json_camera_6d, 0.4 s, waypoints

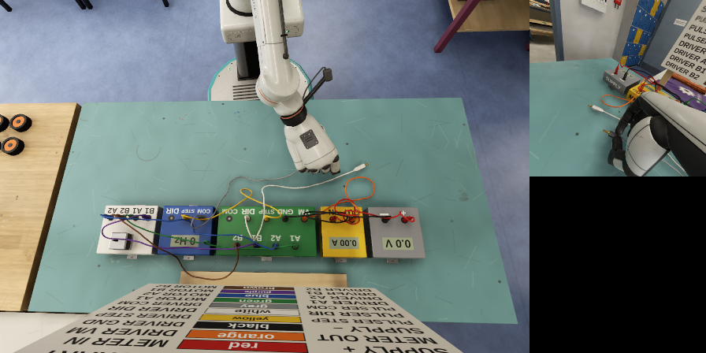R 180 -55 804, 31 19 93, 40 86 -31, 0, tips 25 54 154, 26 79 156, 9 62 96, -14 59 85, -30 57 77. Base. Camera 774, -5 -32 -95
{"arm": {"position": [0.180, -0.055, 0.804], "rotation": [0.860, -0.473, -0.191, 0.404, 0.860, -0.312], "gripper": 0.000, "thumb": [0.025, 0.054, 0.154], "index": [0.026, 0.079, 0.156], "middle": [0.009, 0.062, 0.096], "ring": [-0.014, 0.059, 0.085], "little": [-0.030, 0.057, 0.077]}, "base": [0.000, 0.000, 0.000]}

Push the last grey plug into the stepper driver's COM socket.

{"arm": {"position": [0.177, -0.059, 0.793], "rotation": [0.856, -0.486, -0.178, 0.416, 0.850, -0.323], "gripper": 0.000, "thumb": [0.026, 0.057, 0.153], "index": [0.027, 0.074, 0.154], "middle": [0.009, 0.063, 0.093], "ring": [-0.014, 0.060, 0.083], "little": [-0.030, 0.058, 0.075]}, "base": [0.000, 0.000, 0.000]}
